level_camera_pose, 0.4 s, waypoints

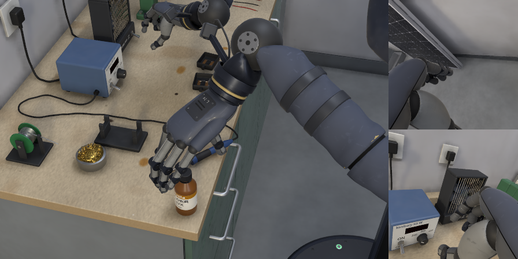R -123 758 1185, -52 85 10, -45 -37 82, 24, tips 15 20 124, 15 74 125, 6 44 74, -10 41 66, -21 39 60. L -16 626 611, 0 100 0, 87 0 49, 96, tips 15 12 123, 21 -106 124, 4 -106 125, -13 -107 122, -28 -104 102. Camera 941, -1 67 74, 100 1 0
R469690546448585510455463582024t500500500i500500500m500500500r500500500l500500500 L496656403500600500587500549096t500500500i500500500m500500500r500500500l500500500

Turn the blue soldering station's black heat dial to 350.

R462699549444579526499468595025l501500500
